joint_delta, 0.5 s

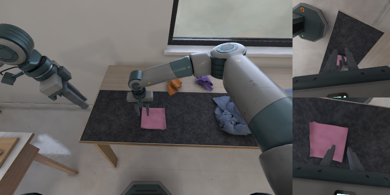R joints 88 9 -110 97 -95 75 -89, 538 19 50, 0 -9 -100, 3 100 -9, 44. L joints 95 66 -81 138 99 -83 11, 439 253 279, 12 -23 -97, 88 48 0, 28. Torso joints 738. Base. Head 0 49. Camera 134 2 660, 66 0 -75, 0 -100 0

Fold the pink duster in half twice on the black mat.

R500503500502499500500500 L500497500500499500503500 B500500500
